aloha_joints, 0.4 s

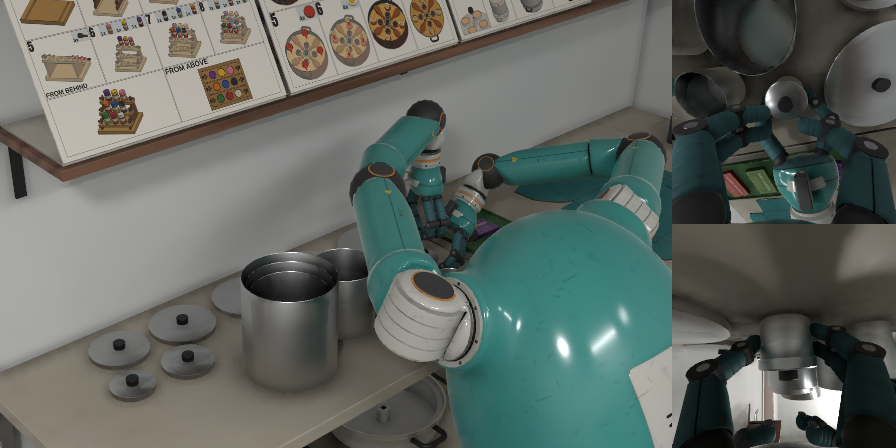R joints 67 86 -52 101 -43 55 10, 483 -216 28, 0 77 -64, -100 0 0, 51, tips 0 -32 145, 12 34 146, -12 37 146. L joints 131 -1 -76 39 -80 95 48, 481 -206 103, -7 2 -100, 94 -34 -7, 26, tips 0 22 130, 12 -21 131, -12 -21 130. Torso joints 367. Base. Camera -751 1185 1110, 64 -60 -47, -68 -73 1
[2.281, -0.017, -1.335, 0.677, -1.389, 1.650, 0.830, 0.21, 0.000, 0.022, 0.130, 0.012, -0.021, 0.131, -0.012, -0.021, 0.130, 1.177, 1.503, -0.913, 1.769, -0.756, 0.961, 0.176, 0.40, 0.000, -0.032, 0.145, 0.012, 0.034, 0.146, -0.012, 0.037, 0.146, 0.367, 0.000, 0.000, 0.000]

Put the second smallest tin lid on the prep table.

[2.252, -0.022, -1.349, 0.686, -1.401, 1.624, 0.833, 0.21, 0.000, 0.022, 0.130, 0.012, -0.021, 0.130, -0.012, -0.021, 0.130, 1.177, 1.504, -0.912, 1.770, -0.756, 0.960, 0.176, 0.29, 0.000, -0.010, 0.139, 0.012, 0.015, 0.142, -0.012, 0.019, 0.143, 0.367, 0.000, 0.000, 0.000]
